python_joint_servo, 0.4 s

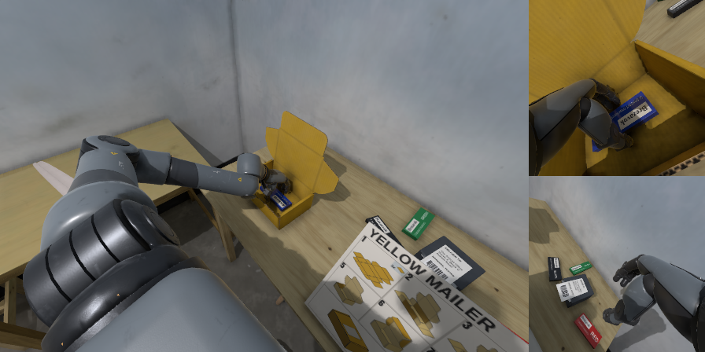R joints 29 25 20 115 -144 107 173, 545 -244 352, 8 2 -100, 97 25 9, 57, tips 17 10 123, 27 83 124, 6 84 125, -16 83 121. L joints 15 78 -52 102 38 -25 43, 533 387 23, 0 0 -100, -99 17 0, 67, tips 17 -5 124, 27 -88 125, 6 -88 125, -16 -89 121. Torso joints 697. Base. Head 43 46. Camera 109 55 673, 51 48 -72, 68 -73 0
right.servo_j([0.507, 0.444, 0.349, 2.011, -2.517, 1.876, 3.019])
right.gripper.move(0.057)
right.move_thumb(0.017, 0.010, 0.123)
right.move_index(0.027, 0.083, 0.124)
right.move_middle(0.006, 0.084, 0.125)
right.move_ring(-0.016, 0.083, 0.121)
left.servo_j([0.255, 1.353, -0.899, 1.776, 0.672, -0.432, 0.754])
left.gripper.move(0.067)
left.move_thumb(0.017, -0.005, 0.124)
left.move_index(0.027, -0.088, 0.125)
left.move_middle(0.006, -0.088, 0.125)
left.move_ring(-0.016, -0.089, 0.121)
torso.move(0.697)
base.move(0.000, 0.000, 0.000)
head.move(0.750, 0.798)

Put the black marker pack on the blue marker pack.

right.servo_j([0.505, 0.445, 0.351, 2.013, -2.515, 1.876, 3.018])
right.move_thumb(0.017, 0.011, 0.123)
right.move_ring(-0.016, 0.084, 0.121)
left.servo_j([0.257, 1.518, -0.852, 1.939, 0.766, -0.464, 0.776])
left.gripper.move(0.074)
left.move_thumb(0.017, -0.001, 0.124)
left.move_index(0.027, -0.092, 0.125)
left.move_middle(0.006, -0.092, 0.125)
left.move_ring(-0.016, -0.093, 0.121)
head.move(0.749, 0.798)
